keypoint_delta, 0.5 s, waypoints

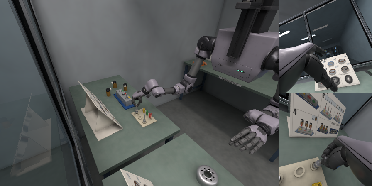R -24 685 886, -7 100 -2, -97 -6 23, 1, tips 16 39 124, 21 54 125, 5 55 125, -11 40 61, -27 38 56. L 406 506 389, -79 58 -21, 41 75 51, 96, tips 15 12 123, 26 -105 124, 5 -106 125, -16 -106 122, -40 -102 103. Base. Camera 786, 0 54 84, 100 0 0

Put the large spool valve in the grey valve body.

R469453598497500502505500500t501511496i499494498m500494497r500501496l500501497 L500500500
